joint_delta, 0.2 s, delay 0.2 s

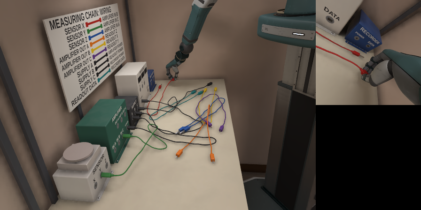R joints 73 83 68 -9 -16, 261 -634 60, -15 -9 -98, 50 -87 1, 8, tips 16 37 123, 23 60 125, 7 59 125. Torso joints 848. Base. Camera 793 654 567, -27 -86 -44, -93 34 -9

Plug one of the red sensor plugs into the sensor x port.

R583435616452498492t502526488i498487495m499487493 B500500500
